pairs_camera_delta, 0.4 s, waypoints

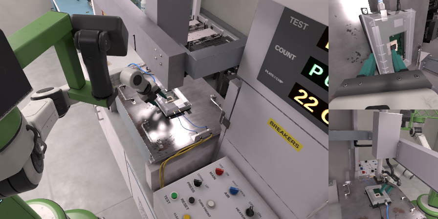R -21 -47 1125, 50 38 78, 73 -67 -15, 46. Camera 813, 2 -69 -72

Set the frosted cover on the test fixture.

position x=-3 y=+2 z=+3 rotation rx=-0.4 ry=+0.5 rz=+0.1 grip=-10
